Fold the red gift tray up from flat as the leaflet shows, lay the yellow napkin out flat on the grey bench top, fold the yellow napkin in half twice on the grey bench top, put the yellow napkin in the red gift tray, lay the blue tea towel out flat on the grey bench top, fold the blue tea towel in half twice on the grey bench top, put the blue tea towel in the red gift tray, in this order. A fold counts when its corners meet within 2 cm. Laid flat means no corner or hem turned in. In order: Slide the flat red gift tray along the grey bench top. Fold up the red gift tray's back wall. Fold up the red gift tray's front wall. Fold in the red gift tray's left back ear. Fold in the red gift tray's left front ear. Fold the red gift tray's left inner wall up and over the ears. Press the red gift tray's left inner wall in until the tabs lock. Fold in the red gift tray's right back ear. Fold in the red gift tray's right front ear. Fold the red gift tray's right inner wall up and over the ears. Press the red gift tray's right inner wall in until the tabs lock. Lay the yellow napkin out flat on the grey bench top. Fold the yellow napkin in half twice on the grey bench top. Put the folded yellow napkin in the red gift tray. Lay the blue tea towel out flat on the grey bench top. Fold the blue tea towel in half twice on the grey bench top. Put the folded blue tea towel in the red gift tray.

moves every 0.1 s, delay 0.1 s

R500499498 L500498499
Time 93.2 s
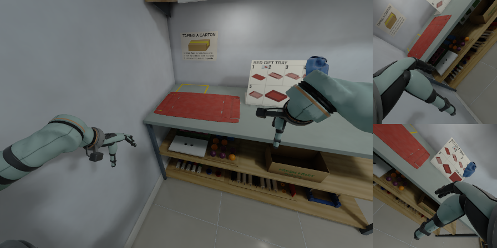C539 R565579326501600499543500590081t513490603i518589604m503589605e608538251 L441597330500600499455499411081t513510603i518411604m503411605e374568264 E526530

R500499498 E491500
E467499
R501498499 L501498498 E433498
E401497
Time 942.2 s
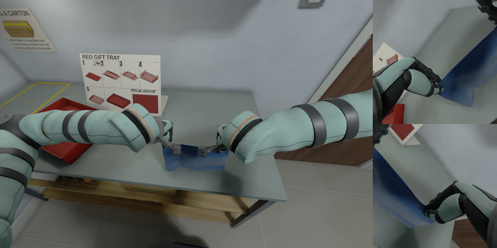C547 R527595309501600500506500600000t513527604i518538604m505541605e598532280 L487594314499600499478499402000t512470605i518458605m502458605e407560297 E508536

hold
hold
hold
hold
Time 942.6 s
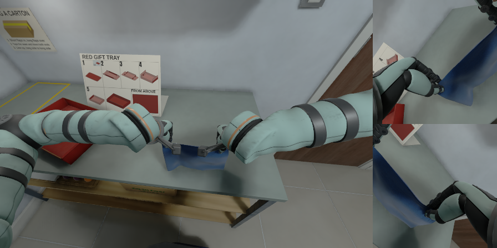C547 R527595309501600500506500600000t513527604i518538604m505541605e598532280 L487594314499600499478499402000t512470605i518458605m502458605e407560297 E508536

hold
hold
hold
R500494499 L501493499
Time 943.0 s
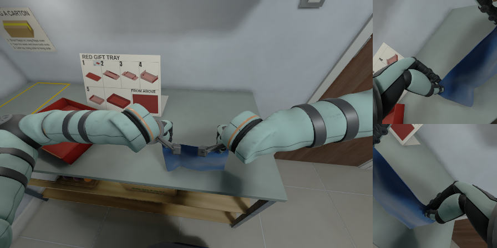C547 R527595309501600500506500600000t513527604i518538604m505541605e598532280 L487594314499600499478499402000t512470605i518458605m502458605e407560297 E508536

R500489499 L501489499
R500487499 L500487499
R501488498 L499488499
R501492498 L499492499
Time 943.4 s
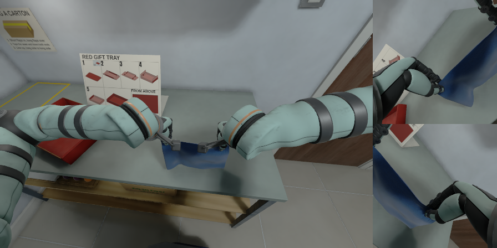C547 R527591309501600500506500600000t513527604i518538604m505541605e598529279 L487590314499600499478499402000t512470605i518458605m502458605e407557298 E508536

R500496499
hold
hold
hold
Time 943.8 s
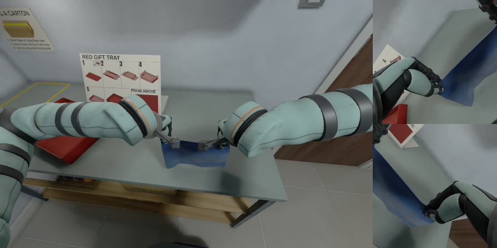C547 R527590309501600500506500600000t513527604i518538604m505541605e598529278 L487589315499600499478499402000t512470605i518458605m502458605e407556298 E508536

hold
hold
hold
hold
hold
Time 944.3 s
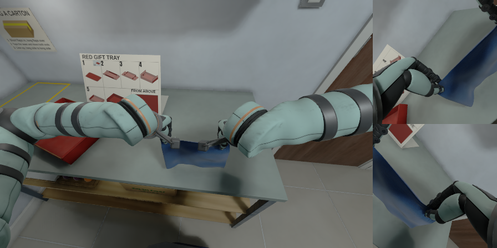C547 R527590309501600500506500600000t513527604i518538604m505541605e598529278 L487589315499600499478499402000t512470605i518458605m502458605e407556298 E508536

hold
R501504504 L501504503
R502508508 L502509508
R502510510 L502510510
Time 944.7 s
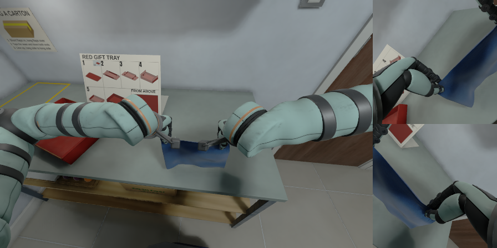C547 R527592310501600500506500600000t513527604i518538604m505541605e598531279 L487591316499600499478499402000t512470605i518458605m502458605e407559298 E508536

R503510511 L502509510
R503510514499500501500 L502510513499500500500
R503511517 L503512516
R503512518498499500500 L503513518499500500500
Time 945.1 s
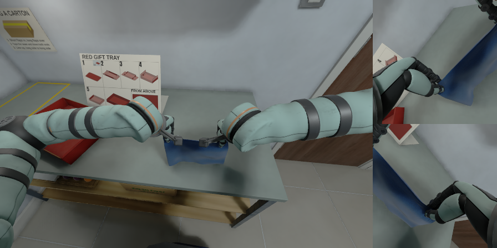C547 R528597316501600498506502600000t513527604i518538604m505541605e599536280 L488596322499600498478497402000t512470605i518458605m502458605e408564297 E508536

R503512518498499500500 L503513518498500500500e506516499
R503512517497500501500 L502512518497500500500
R503512517497500501500 L502512517496500501500
R502513516497500501500 L502513516496500501500
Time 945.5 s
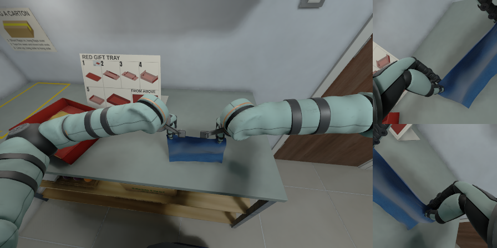C547 R529603324500600493506507600000t513527604i518538604m505541605e598542281 L489603330498600493478493403000t512470605i518458605m502458605e411569297 E508536

R502513516496500501500 L502513516497500500500
R503513516496500500500 L502513516497500500500
R502513516496500500500 L502513516496500501500
R502513516496500501500 L502512516496500501500
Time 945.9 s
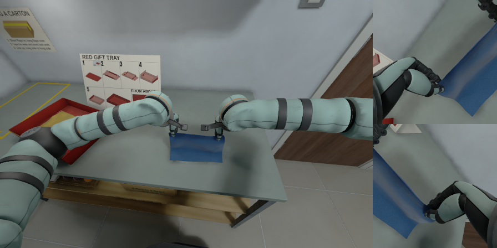C547 R530609331500599488506512599000t513527604i518538604m505541605e596546282 L490608337497599487478487403000t512470605i518458605m502458605e413572298 E508536

R503512516496500501500 L502512516496500500500
R503512516496500501500 L502512516496500500500
R502512516496500501500 L502511516496500500500
R502511516497500501500t502520493 L503511516497500500500
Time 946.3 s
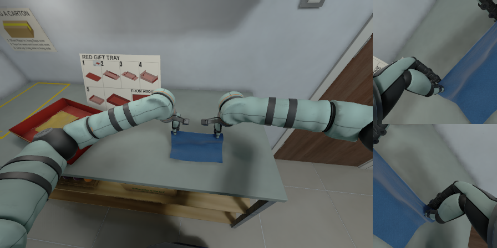C547 R531616339498598479506521598000t513527604i518538604m505541605e592552284 L491615345496598479478479405000t512470605i518458605m502458605e419575299 E508536

R503512516497500500500 L503511516497500501500
R503512516496500500500 L503511516496500501500
R503512516496500501500 L503512516496500500500
R502512516496500501500 L503513515496500500500
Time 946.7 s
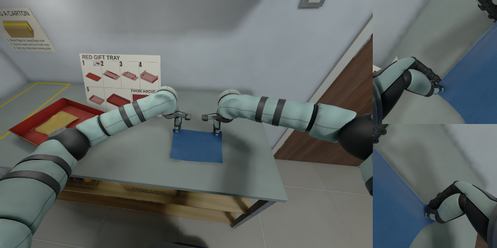C547 R532621346498597474506526596000t513527604i518538604m505541605e588556286 L492621351495596473479473406000t512470605i518458605m502458605e424576300 E508536

R502512515497500501500 L502512514497500501500
R501509512498500500500 L501509512498500501500
R501506509498500500500 L502506510498500500500
R501504509498500500500 L502504509498500500500
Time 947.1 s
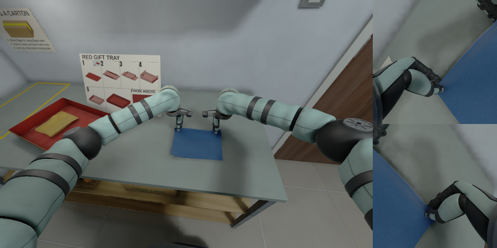C547 R533627353497595468505533594000t513527604i518538604m505541605e579561288 L493627358494594467479467408000t512470605i518458605m502458605e433577302 E508536

R501504508 L502503507
R501503504500500500500 L501502504500500500500
hold
hold
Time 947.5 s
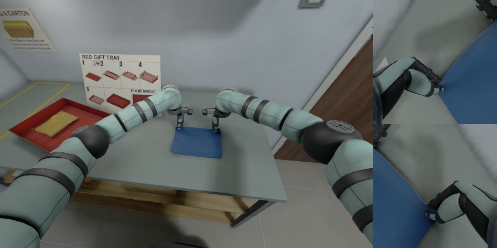C547 R533629356497594466505535594000t513527604i518538604m505541605e575563288 L493629361494594465479465409000t512470605i518458605m502458605e436577302 E508536

hold
R500498499i497489494 Lt503478491
Rt501514496i499496498m498498498 L501498500t502485494i499508496m502501498
R501498500t500502499i500511502m499509500 Lt501500498i500493500m501491499
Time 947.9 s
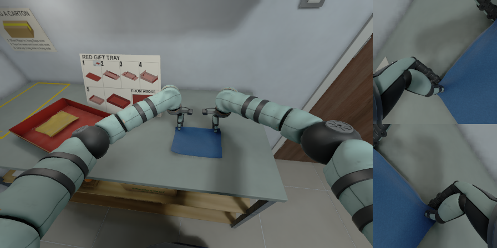C547 R533629356497594466505534594000t513527604i519539604m505541605e575563289 L494629362494594465479465409000t512470605i518458605m502458605e437577302 E508536

R501497500t500493500i500516501m499519501 L500498500t501510500i500483501m500483501
R500497500t500490500i499519500m499517500 L500498501t501512500i500481500m501484500
R500497500i499515500 L500497501t500511500i500486499
R500498500t500495500i499508500 L500497500t500505500i500495499m501496499
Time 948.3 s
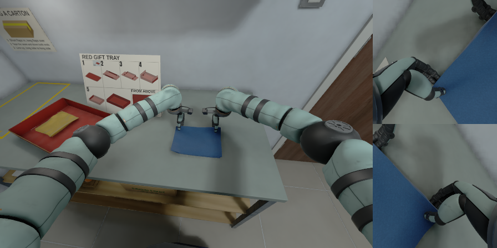C547 R534628357497594466505534594026t513520604i518557605m503559605e575562288 L494629362494594465479465409027t513480605i518440605m503441605e437576302 E508536

R500497500t500499500m500501500 L500497500m500499500
R501493500502500500500 L501493500502500500500
R501489500504500500500 L501488500504500500500i500501500
R501487500504500500500 L500487500504500499500
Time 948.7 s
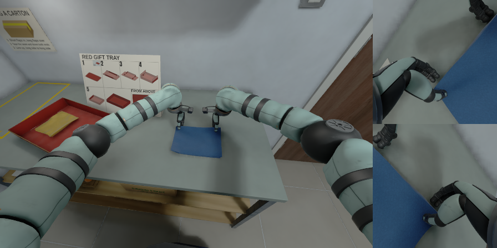C547 R534626358497595469505532595029t513519604i518560605m503560605e576561288 L494626363494595468479468408029t513481605i518440605m503440605e436576302 E508536

R500487500504500499500 L500487501504500499500
R500487500505500499500 L500487501505500499500
R501488500505500500500 L500488501505500499500
R501492499 L500492500
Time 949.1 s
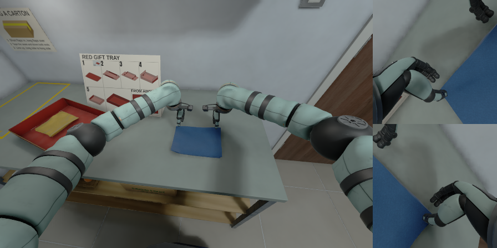C547 R534622359498597474505526597029t513519604i518560605m503560605e578559288 L494622364496596474478474406029t513481605i518440605m503440605e434575303 E508536

hold
hold
hold
R505498494502497500500 L495498497502502500500
R512498490505494500500e521497494 L489498495505506499500
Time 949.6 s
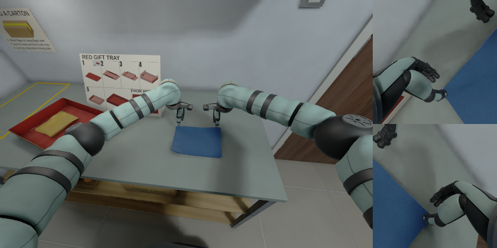C547 R534621359498597476505524597029t513519604i518560605m503560605e582558287 L494621364496597476478475406029t513481605i518440605m503440605e432575302 E508536

R520498486508492500500 L483497492508509498500
R526497483510489500500 L477497489509511497500
R527498481511488500500 L475498488510512497500
R526499481510487500500 L476498489510513497500
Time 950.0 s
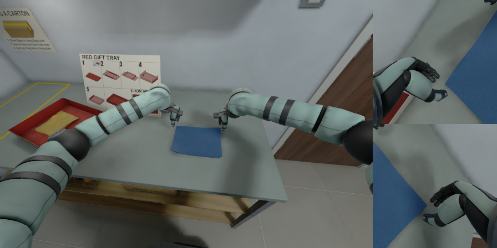C547 R542621354500599487493513599029t513519604i518560605m503560605e594557283 L487621362496599486466486407029t513481605i518440605m503440605e421577299 E508536

R525500481507486500500 L477500489508514498500
R524501482505486501500 L477501489505514498500
R522503483502485501500 L477503489501515499500
R521504482500483500500 L477505489500516500500
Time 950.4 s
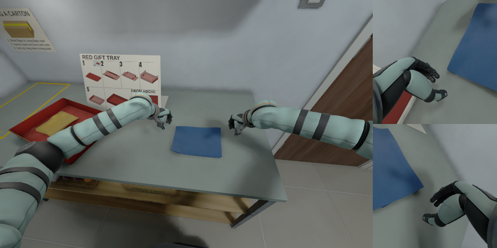C547 R555622346501600500470500595029t513519604i518560605m503560605e612558270 L475621358499600500445499417029t513481605i518440605m503440605e404579289 E508536

R520504482499483500500 L477505489500517500500
R519504483499484500500 L476503488499517500500
R520504483500484500500 L477503488499516500500
R520504484500484500500 L479503489500516500500
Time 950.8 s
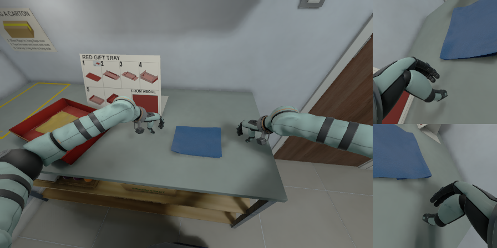C547 R562624339502600500449500586029t513519604i518560605m503560605e618557264 L466623353499600500427499431029t513481605i518440605m503440605e397578285 E508536

R516502487499487500500 L483502491500513500500
R510501490499491500500 L487502493499509500500
R505500495500495500500e501500498 L493500496499505500500
R502499498500498500500 L498499498500502500500
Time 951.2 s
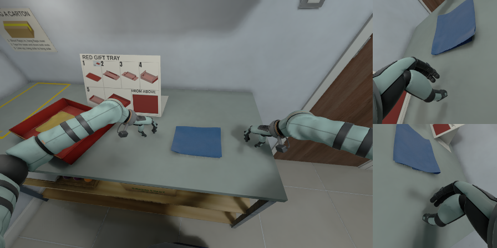C547 R569626333501600500433501574029t513519604i518560605m503560605e622557259 L458625349499600500415499447029t513481605i518440605m503440605e392577281 E508536

hold
L500499499
R499499499t500497500i500503500m500503500 L501498499500499500500t500499500m500501500
R497498501500503500500 L504498501500497500500
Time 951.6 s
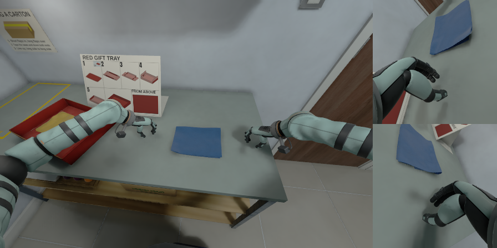C547 R570626334501600500432501574029t513519604i518560605m503560605e622557259 L458626349499600500414499448029t513481605i518440605m503440605e392577281 E508536

R494496504499506500500t500497500m500503500 L507497502500495500500
R489494507498509500500 L510496503500492500500
R486494510498511500500 L513496504500489500500
R486493511498512499500 L514496505500488500500
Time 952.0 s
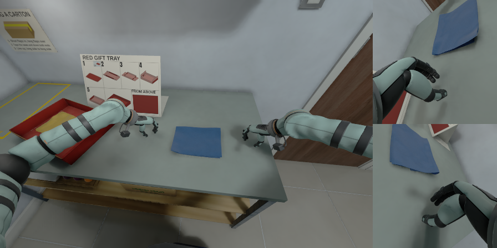C547 R566625336501600498440502580035t513516604i518563605m503563606e619555263 L461625351499600499420499440028t513481605i518440605m503441605e394577283 E508536

R485493510497513499500 L515495505501488500500
R485493509497513500500 L515495505501488500500
R486492509498512500500 L514496505500489500500
R486492510498512499500 L514495506500489500500
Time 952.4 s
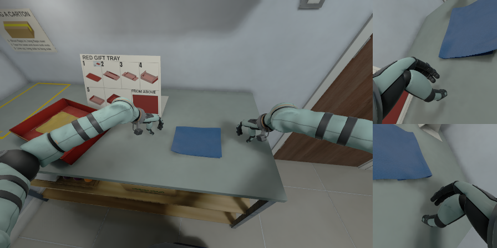C547 R561623340501600494455506589035t513516604i518563605m503563606e615554268 L467624353499600499431499428028t513481605i518440605m503441605e398578285 E508536

R486493510498512499500 L515494506501488500500
R484494511497512500500 L515495506501488500500
R482496512497512500500 L517496506500488500500
R478497514496512499500 L519497507499488501500
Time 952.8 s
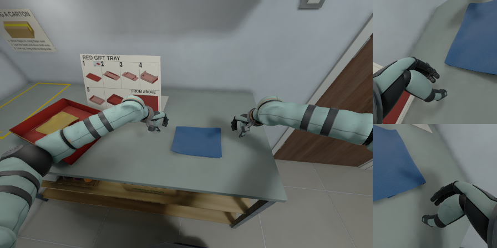C547 R553620346499599488475511596035t513516604i518563605m503563606e606553276 L475622357499600499447499415028t513481605i518440605m503441605e405579291 E508536

R476498515495511498500 L520499507498489501500
R475498515495511498500e463498521 L522500507498489501500
R475499515495511498500 L523499507498489501500
R476500514495511499500 L523500506498489501500
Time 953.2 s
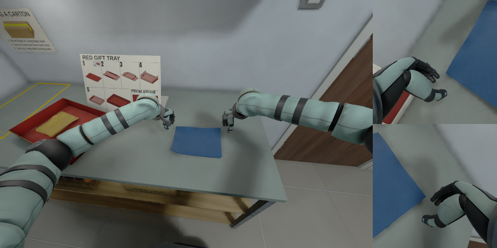C547 R542620353499598480492519598035t513516604i518563605m503563606e590552285 L484623361498600496463495407028t513481605i518440605m503441605e417580296 E508536

R479503511495511499500 L521501505498489501500
R485510506497507499500 L517506504499491500500
R491518501499503499500 L512512502500494500500
R496520498 L507514501
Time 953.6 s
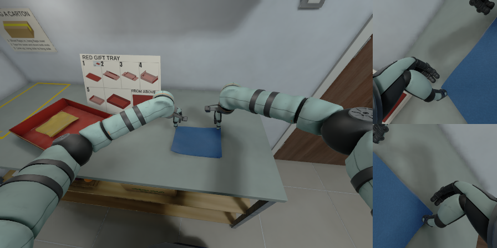C547 R534624357498596474505526596035t513516604i518563605m503563606e578556289 L492625363498600492477492403028t513481605i518440605m503441605e427581299 E508536

R499516497 L502513500
R500508497 L501507499500500500500
hold
hold
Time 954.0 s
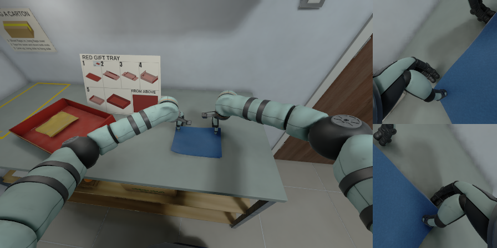C547 R533630357498597474505526596035t513516604i518563605m503563605e578559289 L493630364498600492478492403028t513481605i518440605m503441605e428583298 E508536

hold
R500501499501500500500 L499500499
R500502498504500500500i500501500 L499502498502500500500
R500502497505500500500 L500503498
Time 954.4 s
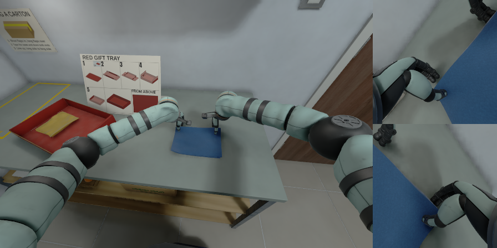C547 R533630357498597477506523597034t513516604i518562605m503562605e578559289 L493631364498600493478493403027t513480604i518440605m503441605e428583298 E508536

R500501498 L500503499
R500500499m500501500
L500502499t500501500
L500501499
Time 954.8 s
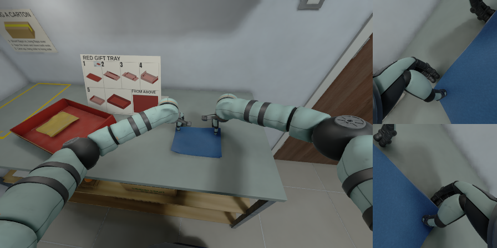C547 R533630358498598479506521598035t513516604i518562605m503563605e579559289 L493631364498600494478494403027t513480604i518440605m503441605e428584299 E508536

Li500501501
Ri500503501 Lt500501500
hold
Rm500502501
Rm500501500
Rt500504500i500495500m500495500 Lt500496501i500507500m500505500
Lt500496500
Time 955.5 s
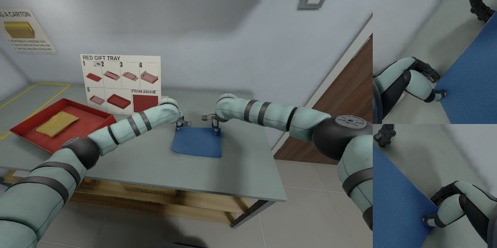C547 R533630358498598479505521598035t513516604i517562605m503563605e579559289 L493631364498600494478494403027t513481604i518441606m503441605e428584298 E508536

Rt500504500i500494500 Lt500495500i500507499m500505500
Rt500504500i500494500m500495500 Lt500494500i500508499m500505500
Ri500495500m500495500 L500501499i500507500m500505500
Rt500504500i500494500m500495500 Lt500494500i500505500m500505500
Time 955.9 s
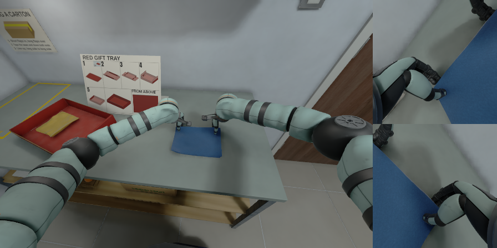C547 R533631358498598479505521598024t513520604i517556606m503557605e579559289 L493631364498600494478494403017t512478605i518450605m503447605e428584298 E508536

R501500499t500504500i500494500m500495500 L499501500t500492499i500506500m500505500
Rt500504500i500494500m500495500 Lt501492499i500506499m500505500
R500500499t500504500i500494500m500495500 L500501499t500492499i500506499m500505500
R500501499t500505500i500493499m500495500 Lt500495500i500506499m500505500
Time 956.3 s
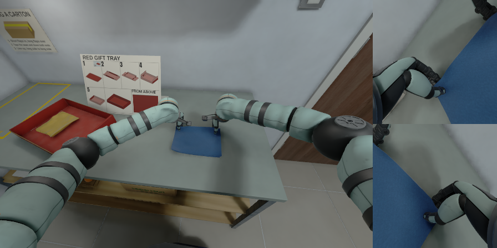C547 R534631357498598479505521598016t513522605i517550606m503551605e579559289 L493631364498600494478493403006t512473605i518456606m503453605e428583298 E508536

Rt500506500i500492499m500495500 Lt500498500m500506500
Rt500507500i500492499m500494500 Li500505498m500506499
Rt500502500m500494500 L500501499t501494498i499502499m500501499
Rt500502499i500498499m500494499 Lt501489497i499504498m500502498
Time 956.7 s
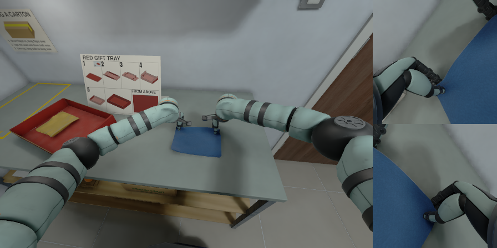C547 R534631358498598479506521598012t513522606i518546607m503546606e579559289 L493631364498600494478494403003t512474606i519458605m503459606e428584298 E508536

Rm500493499 Lt502485496i499507498m500503498
Rt500508498i500497499m500496499 Lt502484496i499508497
Rt500513497i499493498m501498498
Rt500516497i499490497m501498498 Lm501504498
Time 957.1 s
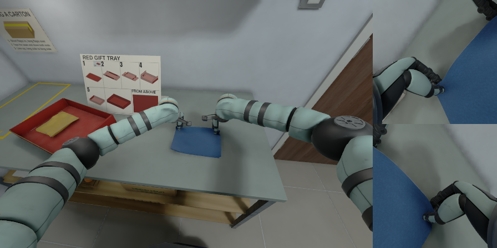C547 R534631357498598479506521598010t513521605i518545606m503542606e579559289 L493630364498600494478494403002t512472605i518458606m503458606e428584298 E508536

Rt501515496i499490496 Li499508497
R500501499m500497498
hold
Rt500512497
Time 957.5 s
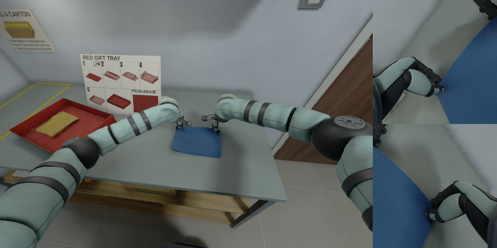C547 R533631358498598479506521598003t514527604i518543606m504543605e579559289 L493630364498600494478494403001t512471605i518457606m503457606e428584298 E508536

Lt501485495m500505498
Li498509497
hold
hold
L499501499t502484495
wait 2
R501499498503500499500t500513495i499490496m500496498 L499500499498500500500t502482494i500509496m501505497
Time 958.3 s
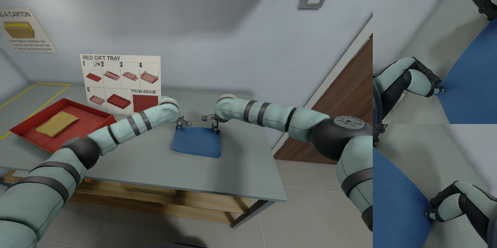C547 R533631358498598479505521598003t514528605i518543606m503543605e579559289 L493630364498600494478494403001t512472605i517459605m503458606e428584298 E508536

R501497498505500498500t501519493i498486494m500494497 L499498499496500500500t503476491i499513494m501507496
R501495498506500499500t501519493 L500497499496500500500t503475491m501508496
R501493497506500499500m501494497 L500494499496500501500
R500489495t500519492i495487494m501493497 L500488497i497513494
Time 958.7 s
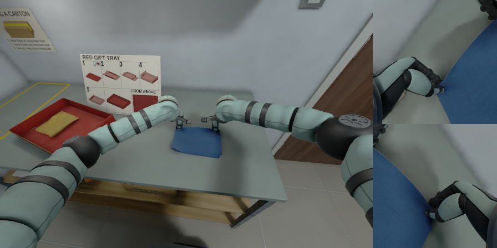C547 R534630357499599484506516599000t514529604i521541605m503542605e581558288 L493630364498599489478489403000t512471605i519459605m503458606e429583298 E508536

R499484494t501519493 L500483494499500500500
R499482494499500500500 L499482494499500500500t503475490i497514493m501509495
R500481494i497486494m501495498 L499481494498500500500
R500479490499500500500 L500477490i499515493
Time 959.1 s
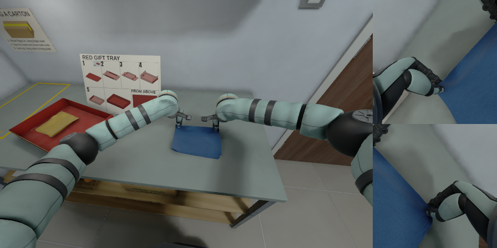C547 R533623355500599487506513599000t512531604i518542605m503540604e584553287 L493623362498599486478486403000t512471606i517458605m505458606e427579300 E508536

R499476485498500500500 L499474485t503475490
R499473483 L498474483499500500500m497508496
R499472483 L497475483498501501500
R498473484498500501500 L497475484498501501500
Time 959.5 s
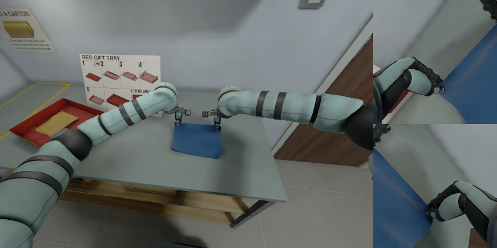C547 R533613349500599486506514599000t512531604i517541605m504540604e589545286 L492613356498599485478485404000t513471606i519458605m504458606e423575300 E508536

R498474484 L498473484498500500500
R499474484498500500500e504480496 L498473484
R499473484 L498474485498500501500
R498476484498500500500 L498476486
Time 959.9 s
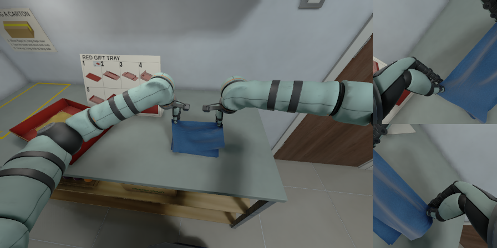C547 R532602343499599484506516598000t512531604i517541605m504540604e592536283 L491602349497599483478483404000t513471606i519458605m502459606e420569301 E508536

R499480485 L497480486498500500500
R499481487498500500500 L497481486498500500500
R499481487498500500500 L498481486498500500500
R499482486498500500500 L498481486498500501500m502508496
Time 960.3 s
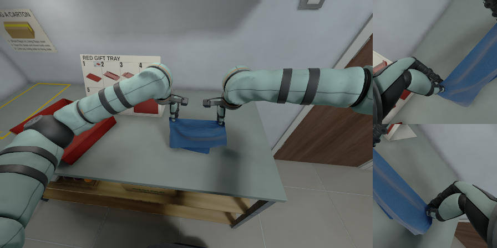C547 R531594337499598482506518598000t512531604i517541605m504540604e593530281 L490594343497598481478481404000t513471606i519458605m502459606e417563302 E508536

R499483487498500500500 L498483486498500501500
R500489491 L499489491
hold
hold
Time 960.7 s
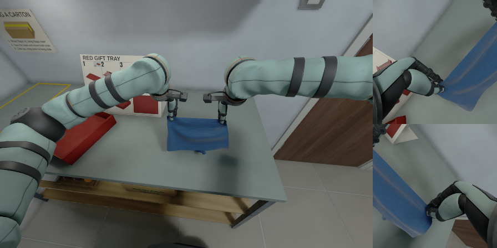C547 R531588333499598480506520598000t512531604i517541605m504540604e594527280 L490589339497598479478479405000t513471606i519458605m502459606e416559302 E508536

hold
hold
hold
hold
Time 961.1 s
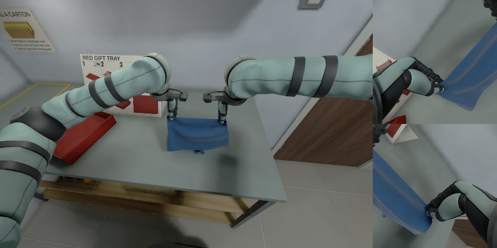C547 R531589333499598480506520598000t512531604i517541605m504540604e594527280 L490589339496598479478478405000t513471606i519458605m502459606e416559302 E508536

hold
hold
hold
hold
